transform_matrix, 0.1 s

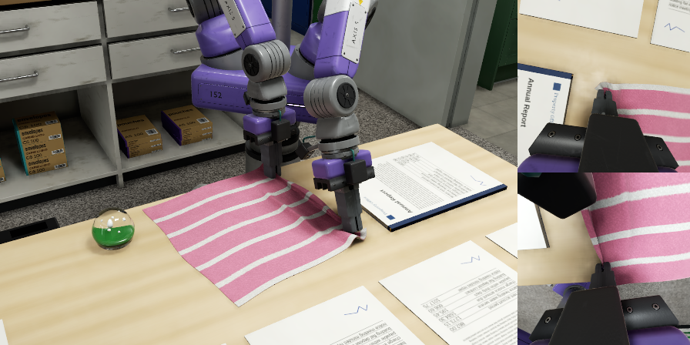R 434 100 15, 9 11 -99, 78 -63 0, 3. L 571 278 18, 29 30 -91, 72 -70 0, 2. Camera 1381 320 602, -83 -22 -52, -27 96 2
right matrix: 0.619 0.780 0.090 0.434 0.772 -0.626 0.114 0.100 0.145 -0.001 -0.989 0.015; gripper: 0.003
left matrix: 0.633 0.719 0.288 0.571 0.655 -0.695 0.296 0.278 0.413 0.001 -0.911 0.018; gripper: 0.002

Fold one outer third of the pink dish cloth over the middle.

right matrix: 0.620 0.780 0.087 0.435 0.772 -0.626 0.112 0.099 0.141 -0.002 -0.990 0.016; gripper: 0.005
left matrix: 0.634 0.719 0.285 0.572 0.656 -0.695 0.294 0.278 0.409 0.001 -0.912 0.018; gripper: 0.000
